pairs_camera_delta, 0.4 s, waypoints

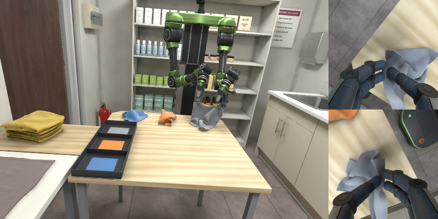R 247 -57 1384, -7 96 28, 42 -23 88, 0, tips 0 -11 146, 12 6 147, -12 6 148. L 381 -17 1307, -7 96 28, -81 11 -58, 0, tips 0 14 144, 12 -4 146, -12 -3 146. Base. Camera 534, 8 -94 -34

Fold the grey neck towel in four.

R: position x=-25 y=-47 z=-47 rotation rx=-2.0 ry=-9.0 rz=-2.0 thumb thumb_x=+0 thumb_y=+28 thumb_z=-16 index index_x=+0 index_y=-22 index_z=-12 middle middle_x=+0 middle_y=-22 middle_z=-12 | L: position x=-6 y=-56 z=-14 rotation rx=-1.9 ry=-10.7 rz=-2.9 thumb thumb_x=+0 thumb_y=-24 thumb_z=-12 index index_x=+0 index_y=+19 index_z=-10 middle middle_x=+0 middle_y=+19 middle_z=-10 | base forward=+0 left=+0 turn_left=+0.0
